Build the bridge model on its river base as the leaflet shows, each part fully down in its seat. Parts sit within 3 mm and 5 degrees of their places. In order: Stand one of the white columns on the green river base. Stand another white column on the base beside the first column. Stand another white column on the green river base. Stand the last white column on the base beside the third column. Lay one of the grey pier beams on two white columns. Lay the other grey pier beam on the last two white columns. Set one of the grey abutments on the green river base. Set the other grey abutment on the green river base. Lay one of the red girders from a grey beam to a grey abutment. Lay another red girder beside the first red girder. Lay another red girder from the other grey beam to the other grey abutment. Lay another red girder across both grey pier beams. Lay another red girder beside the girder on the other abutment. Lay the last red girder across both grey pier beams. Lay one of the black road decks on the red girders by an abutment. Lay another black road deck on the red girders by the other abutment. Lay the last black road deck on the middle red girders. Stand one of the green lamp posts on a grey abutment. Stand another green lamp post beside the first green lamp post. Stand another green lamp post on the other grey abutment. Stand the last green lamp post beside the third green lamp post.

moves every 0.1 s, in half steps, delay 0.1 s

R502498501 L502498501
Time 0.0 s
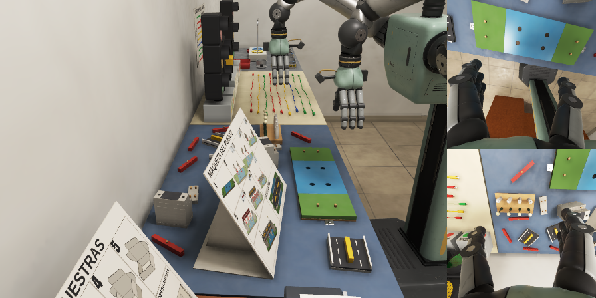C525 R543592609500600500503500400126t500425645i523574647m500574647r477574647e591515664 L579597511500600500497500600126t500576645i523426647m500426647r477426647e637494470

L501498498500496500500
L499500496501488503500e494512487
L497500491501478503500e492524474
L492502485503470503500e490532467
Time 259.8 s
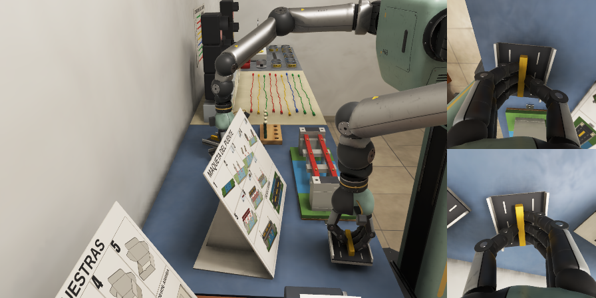C525 R491645560503600494541494409006t500487644i523511646m500511647r477511646e544540601 L564645429506600500402506516007t500513644i523489647m500489647r477489646e605541383

R516468501500494500500 L501462508
R522458501500492500500 L502450512
R526450500500490500500 L502444512
R529450502500490500500 L504442512
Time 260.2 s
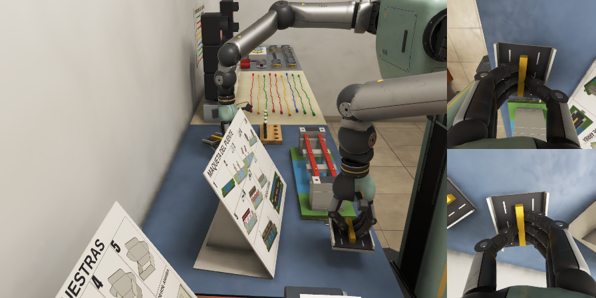C525 R494638560503600495545494411006t500487644i523511646m500511647r477511646e545535605 L564636430506600500402506516007t500513644i523489647m500489647r477489646e607539382

R534456499498488500500 L502444514
R540464496498482498500e509470517 L500448516e488476504
R547472493500476498500 L500456526e477470510
R551478490500474500500 L498466539500498500500e464468516
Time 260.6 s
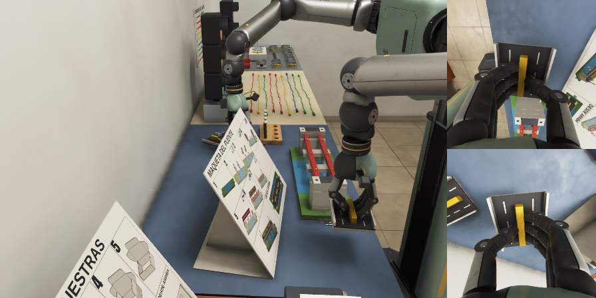C525 R504628559504600495558493419006t500487644i523511646m500511647r477511646e548527611 L564624434506600500401506516007t500513644i523489647m500489647r477489646e606533382

R553482488500476500500 L498474549500496498500e451464522
R553482488500474500500 L496478555e443466527
R553482488500474500500 L497480557500498500500e446466529
R554482485500474498500 L497480557500496500500e446462533
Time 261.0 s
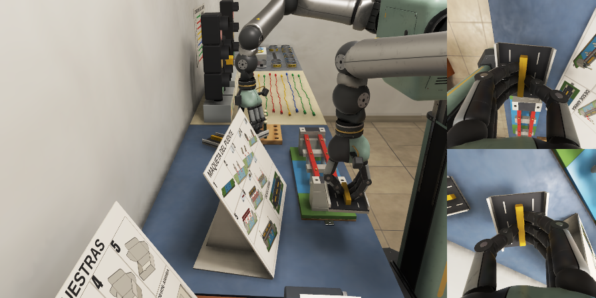C525 R513625556504600496571494430006t500487644i523511646m500511647r477511646e549524614 L563619444507600500401507514007t500513644i523489647m500489647r477489646e598528386

R554482485500474498500 L498482555e451466534
R555482487500474500500 L501486557502498500500e453476534
R555482487500474500500 L501490559502498500500
R552482486500474500500 L503494558500498500500
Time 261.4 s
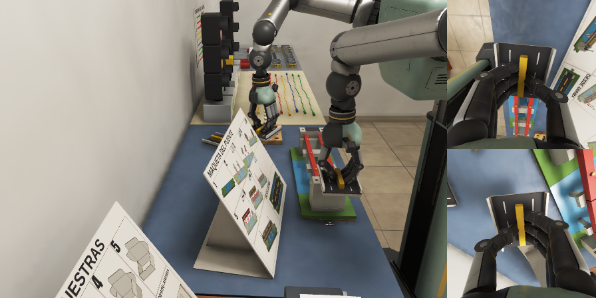C525 R525621553505600497584494445006t500487644i523511646m500511647r477511646e551520616 L563616456507600500401507512006t500513644i523489647m500489647r477489646e587520393

R554484485500474498500 L503498558
R555482487500474498500 L505498558500498500500
R557486489500476500500 L505498558
R557490491500480500500 L505500558e455490550
